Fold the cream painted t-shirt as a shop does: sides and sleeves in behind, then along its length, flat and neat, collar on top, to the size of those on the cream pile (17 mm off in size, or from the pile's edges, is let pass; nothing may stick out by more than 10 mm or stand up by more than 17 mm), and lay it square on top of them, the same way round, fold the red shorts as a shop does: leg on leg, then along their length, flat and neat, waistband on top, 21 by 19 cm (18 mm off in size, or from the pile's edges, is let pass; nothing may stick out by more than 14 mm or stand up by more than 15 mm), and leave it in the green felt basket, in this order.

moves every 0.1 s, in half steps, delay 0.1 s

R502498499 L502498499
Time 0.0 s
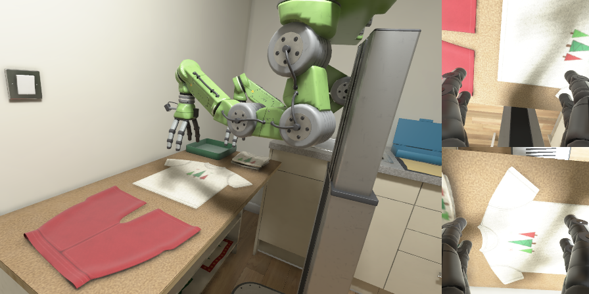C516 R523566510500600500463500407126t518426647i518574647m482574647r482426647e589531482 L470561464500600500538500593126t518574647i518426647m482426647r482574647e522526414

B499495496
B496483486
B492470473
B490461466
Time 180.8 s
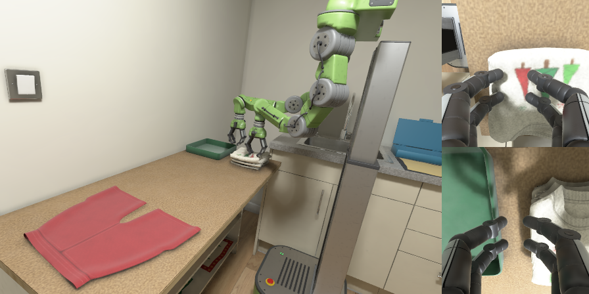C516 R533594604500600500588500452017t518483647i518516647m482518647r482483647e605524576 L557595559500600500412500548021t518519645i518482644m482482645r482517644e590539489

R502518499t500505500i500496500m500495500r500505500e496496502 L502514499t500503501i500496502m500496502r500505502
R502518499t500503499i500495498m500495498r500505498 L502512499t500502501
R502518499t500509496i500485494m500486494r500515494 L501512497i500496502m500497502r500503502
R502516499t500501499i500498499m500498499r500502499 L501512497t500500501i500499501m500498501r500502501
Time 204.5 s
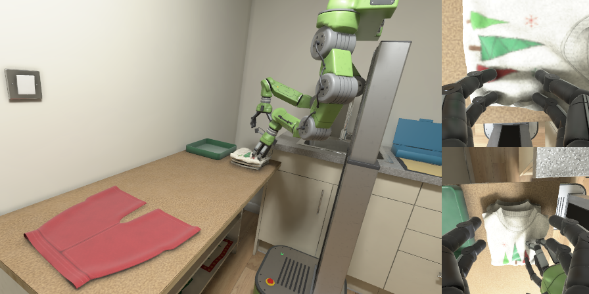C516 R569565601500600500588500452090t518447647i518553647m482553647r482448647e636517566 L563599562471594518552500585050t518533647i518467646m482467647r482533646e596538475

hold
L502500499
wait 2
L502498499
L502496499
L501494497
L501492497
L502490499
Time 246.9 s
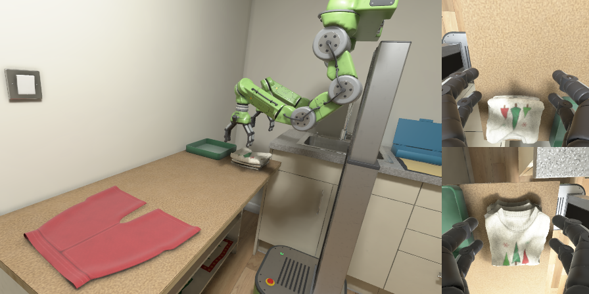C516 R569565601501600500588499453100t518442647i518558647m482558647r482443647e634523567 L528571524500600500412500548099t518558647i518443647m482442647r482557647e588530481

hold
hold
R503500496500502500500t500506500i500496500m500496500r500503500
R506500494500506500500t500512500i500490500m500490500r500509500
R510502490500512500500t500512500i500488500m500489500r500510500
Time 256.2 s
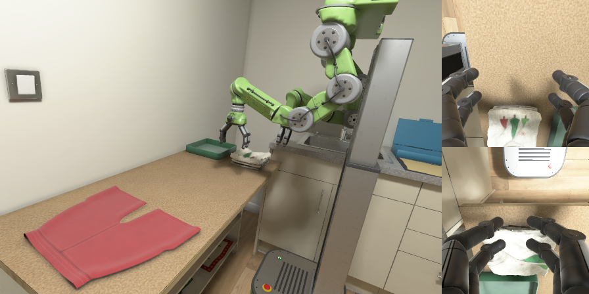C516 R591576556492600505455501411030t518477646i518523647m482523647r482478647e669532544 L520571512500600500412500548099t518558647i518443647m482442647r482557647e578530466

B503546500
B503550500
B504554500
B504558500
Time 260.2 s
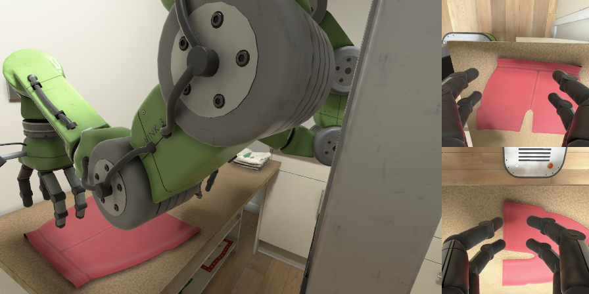C516 R491576399492600505456501410030t518477646i518523647m482523647r482478647e570532390 L420571355500600500412500547099t518558647i518443647m482442647r482557647e480530312

R490498507500496500500 L496500502t500489500i500510500m500509500r500490500
R481496515502492499500r500499500 L494498506t500488500i500511500m500511500r500489500
R470494521502488499500 L491498509i500511500m500511500r500489500
R458492527501482497500 L488500511t500496500i500511500m500511500r500489500
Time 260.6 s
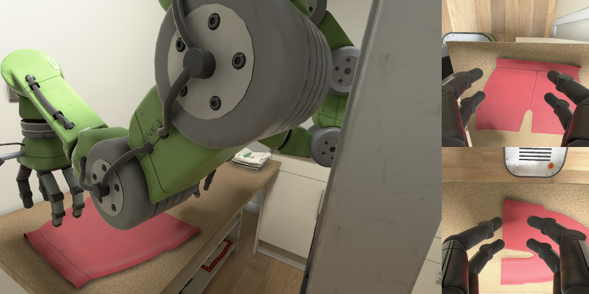C516 R489575401492600505458501409031t518476646i518524647m482524647r482476647e567533389 L419571355500600500412500547082t518548647i518450647m482450647r482550647e479530313

R446492534501478497500 L483500514t500497500i500511500m500511500r500488500
R435490540502474499500 L478500519500502500500t500495500i500512500m500511500r500488500
R429490545504470498500 L475498520t500493500i500512500m500512500r500488500
R425488550504468498500 L476500522t500491500i500512500m500512500r500488500
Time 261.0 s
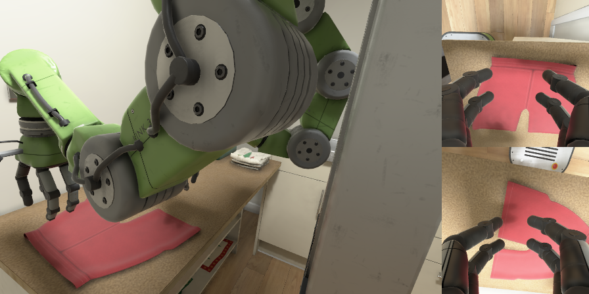C516 R476574409493600504475502403032t518476646i518524647m482524647r482476647e549535389 L415571359500600499412501548061t518542647i518465647m482464647r482535647e474529317

R425490550504468498500 L474500523501502502500t500488500i500506500m500507500r500494500
R426490549502468499500 L474498523t500488500i500506500m500506500r500494500
R427490546502468499500 L474498523t500498499i500505499m500505499r500495499
R427490546502468499500 L472498524t500491497i500518495m500518495r500483495
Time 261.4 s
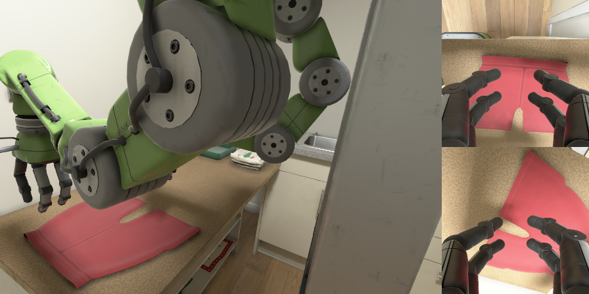C516 R462572418494600504495504400032t518476646i518524647m482524647r482476647e535534393 L410571363500600499413501549041t518530647i518473647m482473647r482527647e470528320

R429492545502468499500 L472500524502502499500t500496500i500501500m500502500r500499500
R429494545502468499500 L472498524t500490498i500510497m500511497r500490497
R429496545502468499500 L472500524501502502500t500500501i500492502m500493502r500507502
R431496544502466499500 L470500525t500501501
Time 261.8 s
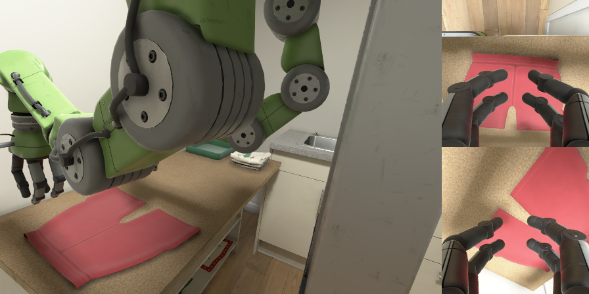C516 R447571427495600503518504402032t518476646i518524647m482524647r482476647e519531399 L404571369501600500413501550025t518523646i518482645m482482645r482518645e464527324

R432498543502466499500 L470500525m500492502
R434498542502468499500 L471498527500502500500i500497501r500504501
R433500541500468500500 L471500527
R433500541500468500500 L469500526501502502500
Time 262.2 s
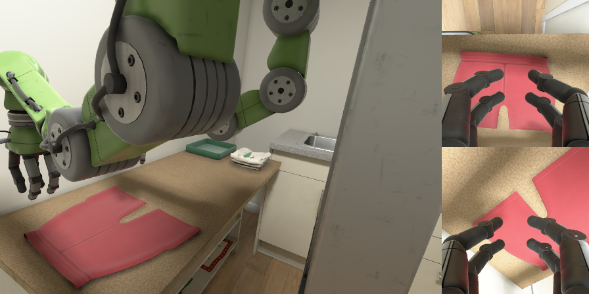C516 R431571438497600502543503410032t518476646i518524647m482524647r482476647e500525408 L397572375501600499414501551032t518524647i518476647m482476647r482523646e456524331

R435500540500468500500 L469500526
R437500539500468500500 L468500529501502502500
R437502539500466500500 L468502529
R439504538500466500500 L468502529501502502500
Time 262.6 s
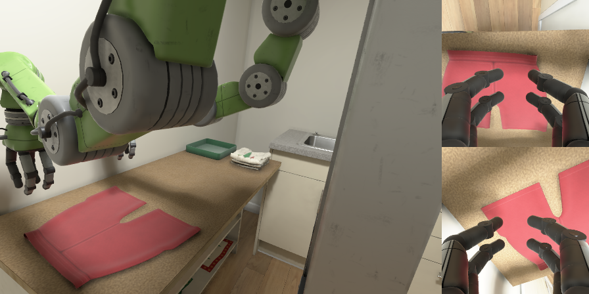C516 R417571447499600500563501422032t518476646i518524647m482524647r482476647e486517416 L389572381500600499414501552032t518524647i518476647m482476647r482524647e449521336

R442504536500468500500 L467502527
R448504530501472502500 L470500525503502501500
R455504526501476502500 L475500520
R465504519501482502500 L482500517
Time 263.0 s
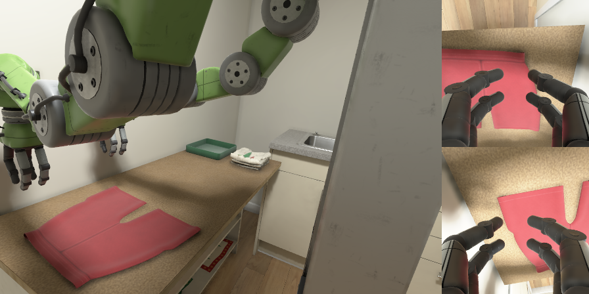C516 R405572454500600499579500438032t518476646i518524647m482524647r482476647e474506422 L383573387501600500415501553032t518524647i518476647m482476647r482524647e443517341

R474502514501486502500 L486498512
R484502509501490502500 L490498507
R491500505501494502500 L496500505
hold
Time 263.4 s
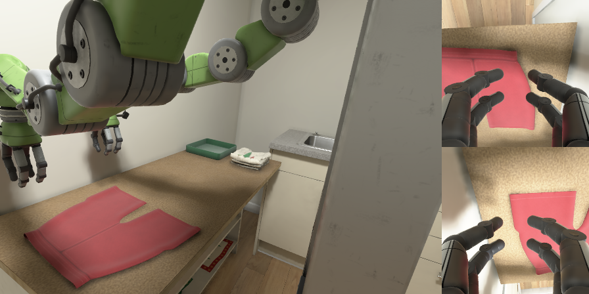C516 R400573457500600499584499446032t518476646i518524647m482524647r482476647e469500425 L379573390500600500415500553032t518524647i518476647m482476647r482524647e441515342

L502498499500502500500
hold
hold
L504498498
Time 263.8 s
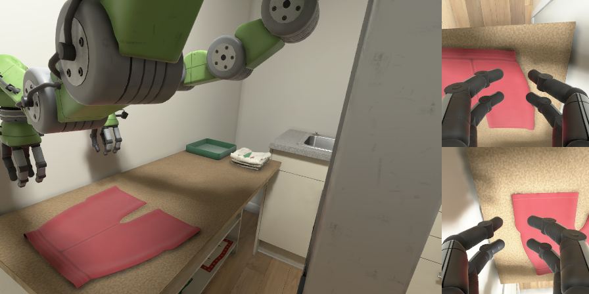C516 R399573458500600500584500446032t518476646i518524647m482524647r482476647e469500425 L379573390500600500416500554032t518524647i518476647m482476647r482524647e441514343

hold
hold
R504496495 L503496496
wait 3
R504502498 L504502498
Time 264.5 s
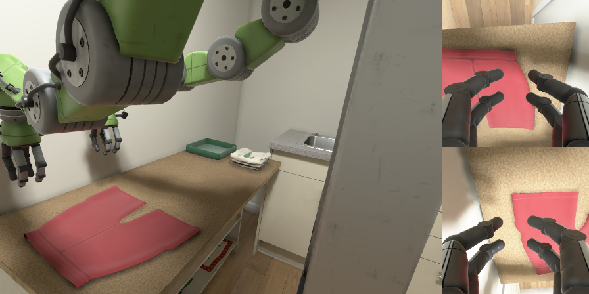C516 R399573457500600500584500446032t518476646i518524647m482524647r482476647e469500425 L379573390500600500416500554032t518524647i518476647m482476647r482524647e441515343

R504510498e495504503 L504512498e496510502
R505524497500498500500e496520502 L504524498e496524502
R505538497e496532502 L502538499e496534502
R504548498e495534503 L502548499e496540502
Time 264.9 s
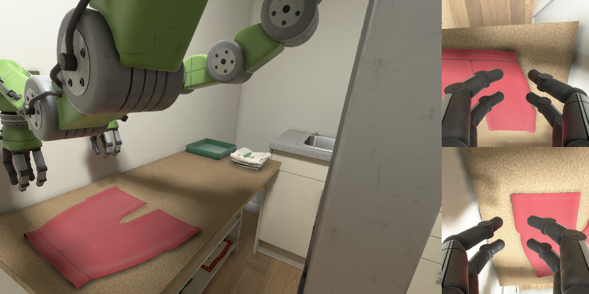C516 R399578457500600500585500447032t518476646i518524647m482524647r482476647e469504425 L379578390500600500416500554032t518524647i518476647m482476647r482524647e441519342

R504548498e495536503 L502550499e496542502
R504542498e496538502 L501544497e496542502
R504540498e496538502 L501542497e496540502
R504542498e496538502 L503542496e496542502
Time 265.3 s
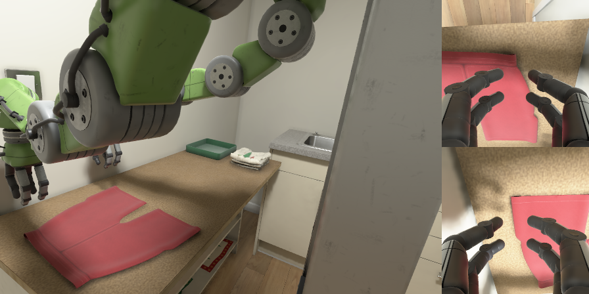C516 R399588457500600500585500447032t518476646i518524647m482524647r482476647e469513425 L379589390500600500416500554032t518524647i518476647m482476647r482524647e441528342

R505542497e496540502 L504542498e496542502
R505540497e496540502 L502540499e497540504
R504538498e496538502 L502540499e497540504
R504542498e495538503 L502542499e496540502
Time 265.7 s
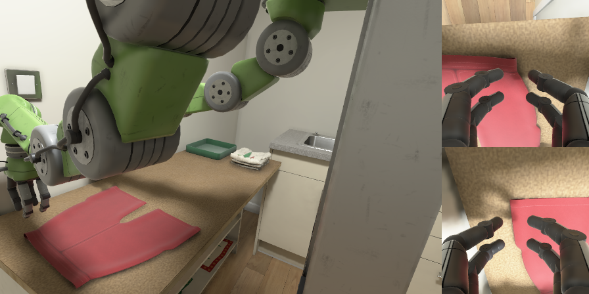C516 R399597457500600500585500447032t518476646i518524647m482524647r482476647e469522425 L379598390500600500416500554032t518524647i518476647m482476647r482524647e441538343

R504542498e496538502 L504542498e496542502
R505542497e496540502 L504542498e496542502
R504536498e496538502 L502538499e496540502
R505530497e498538501 L501532497e495538503
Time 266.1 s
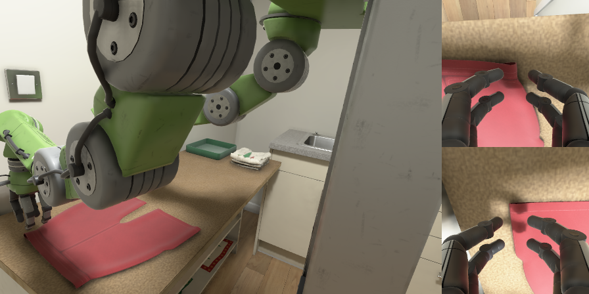C516 R399606457500600500585500447032t518476646i518524647m482524647r482476647e469529425 L379606390500600500416500554032t518524647i518476647m482476647r482524647e441544342

R504516498e498526501 L501518497e496526502
hold
hold
hold
